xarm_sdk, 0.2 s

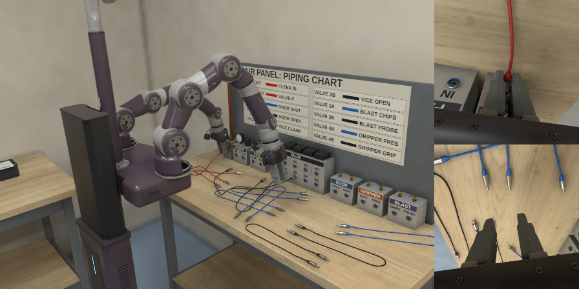R 433 -332 144, 6 -24 -97, 98 20 1, 32. L 650 254 50, 21 -1 -98, 2 100 0, 12. Base. Camera -624 -1283 802, 59 73 -34, 76 -64 -6
right.set_servo_cartesian([433.3, -331.9, 143.8, 179.7, 14.4, 101.6])
right.set_gripper_position(287)
left.set_servo_cartesian([650.3, 253.9, 50.2, -179.8, 12.1, 179.1])
left.set_gripper_position(106)
base.move(0.0, 0.0, 0.0)

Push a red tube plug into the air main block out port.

right.set_servo_cartesian([433.1, -331.9, 143.8, 179.7, 14.3, 101.6])
left.set_servo_cartesian([658.4, 253.3, 49.3, -179.8, 14.2, 179.3])
left.set_gripper_position(0)
